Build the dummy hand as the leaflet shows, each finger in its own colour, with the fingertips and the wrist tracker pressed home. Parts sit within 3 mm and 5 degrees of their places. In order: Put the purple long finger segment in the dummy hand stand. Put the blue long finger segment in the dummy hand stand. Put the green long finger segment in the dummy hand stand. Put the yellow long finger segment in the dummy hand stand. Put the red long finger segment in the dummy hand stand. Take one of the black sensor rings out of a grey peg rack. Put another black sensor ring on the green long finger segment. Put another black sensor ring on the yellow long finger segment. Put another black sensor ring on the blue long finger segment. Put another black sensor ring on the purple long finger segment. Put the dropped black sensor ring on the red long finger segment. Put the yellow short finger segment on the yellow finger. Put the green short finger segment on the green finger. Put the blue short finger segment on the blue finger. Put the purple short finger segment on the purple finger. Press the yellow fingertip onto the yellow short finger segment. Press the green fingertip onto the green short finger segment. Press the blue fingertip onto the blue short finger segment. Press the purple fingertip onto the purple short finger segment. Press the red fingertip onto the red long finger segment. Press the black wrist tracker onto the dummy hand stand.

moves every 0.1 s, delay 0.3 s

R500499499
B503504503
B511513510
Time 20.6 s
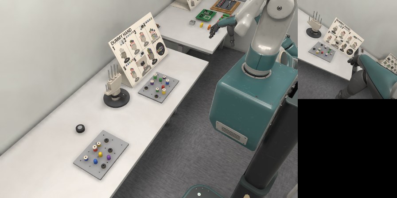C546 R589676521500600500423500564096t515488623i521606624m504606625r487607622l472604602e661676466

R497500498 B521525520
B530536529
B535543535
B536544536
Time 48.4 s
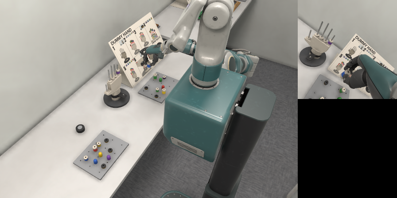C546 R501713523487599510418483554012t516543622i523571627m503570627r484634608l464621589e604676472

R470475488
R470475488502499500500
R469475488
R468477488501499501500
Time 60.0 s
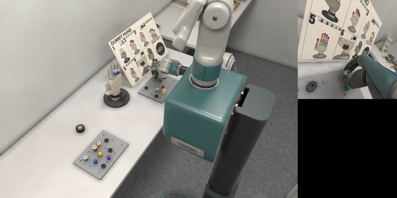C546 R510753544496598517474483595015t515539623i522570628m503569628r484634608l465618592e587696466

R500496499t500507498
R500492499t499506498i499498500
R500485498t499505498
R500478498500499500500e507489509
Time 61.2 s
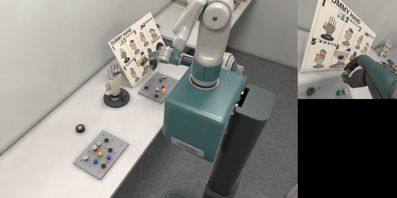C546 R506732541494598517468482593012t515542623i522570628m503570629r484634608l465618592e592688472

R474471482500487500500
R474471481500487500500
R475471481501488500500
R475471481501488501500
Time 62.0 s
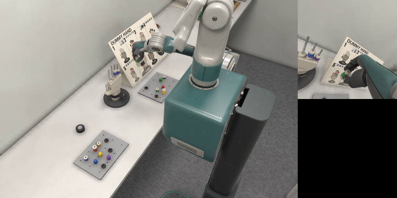C546 R485707526489598516437480575012t515543623i522570628m503570629r484634608l465618592e586679482

R474472481500488501500
R474474480500489501500
R474479478500491500500
R473485477500494500500
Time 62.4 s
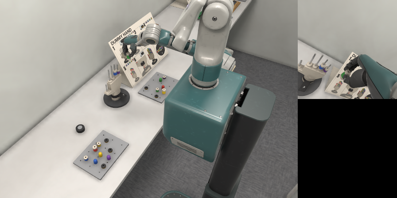C546 R474695518486598515424480562012t515543623i522570628m503570629r484634608l465618592e579676487

R473493477
R475499479
R483505486
R492510493
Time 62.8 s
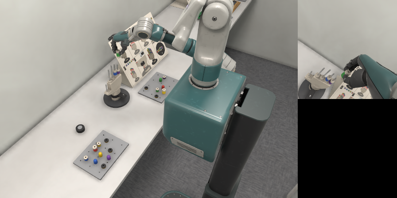C546 R463686509484598513417480552012t515543623i522570628m503570629r484634608l465618592e567677490

R498511497
R500509498
R500506498
R500505498
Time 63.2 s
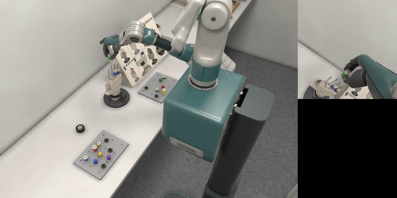C546 R455688504484598512417480552012t515543623i522570628m503570629r484634608l465618592e558681488

hold
hold
R500499499
hold
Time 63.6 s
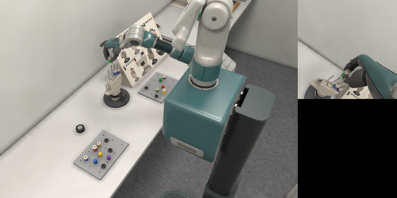C546 R455691503484598512417480552012t515543623i522570628m503570629r484634608l465618592e559682487

hold
R500500498501500501500
R500501497502500501500
R501502497503500502500
R501503497504500503500
R501504497504500503500
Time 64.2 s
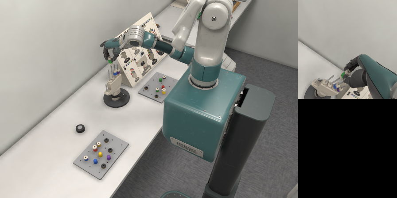C546 R455692504484598513417480552012t515543623i522570628m503570629r484634608l465618592e559682487

R501504497503500503500
R501506498
R501506499
R500506499
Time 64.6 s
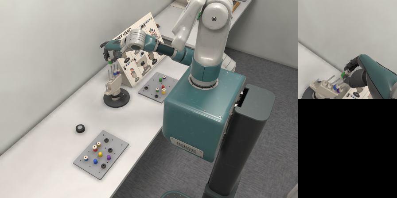C546 R455693503480596518418474550012t515543623i522570628m503570629r484634608l465618592e562684486

R500505498
R500504498
hold
R501500499
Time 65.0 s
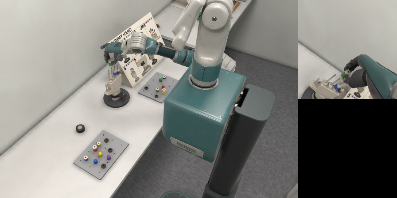C546 R455696503478596519418472550012t515543623i522570628m503570629r484634608l465618592e563685485

hold
hold
hold
R500501498
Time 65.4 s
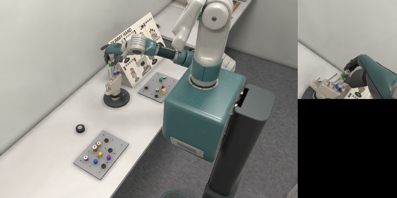C546 R455697503478596519418472550012t515543623i522570628m503570629r484634608l465618592e564685485

R500503498
R501505498
R501506498
R500508498
R500510498
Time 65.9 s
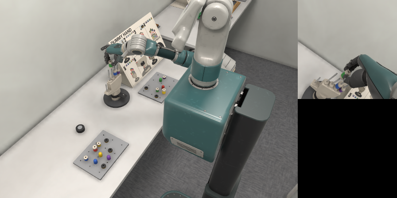C546 R455698503478596519418472550012t515543623i522570628m503570629r484634608l465618592e564685484

R500511499
R500510499
R500510499
R500510498
